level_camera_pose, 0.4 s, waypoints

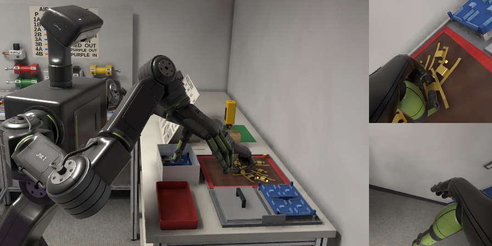R 56 391 868, 0 100 0, 97 0 -24, 96, tips 15 -12 123, 21 106 124, 4 106 125, -13 107 122, -28 104 102. L 274 739 1557, 14 99 0, -99 14 -3, 4, tips 18 -32 106, 18 -59 108, 6 -44 69, -9 -41 62, -21 -40 56. Base. Camera 754, 2 33 94, 100 -5 0
R514598467500600500597500476096t500500500i500500500m500500500r500500500l500500500 L569685639514599500401514497004t500500500i500500500m500500500r500500500l500500500 B500500500

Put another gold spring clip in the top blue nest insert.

L561674638508600495403507476001t500499499i500503498l501501500
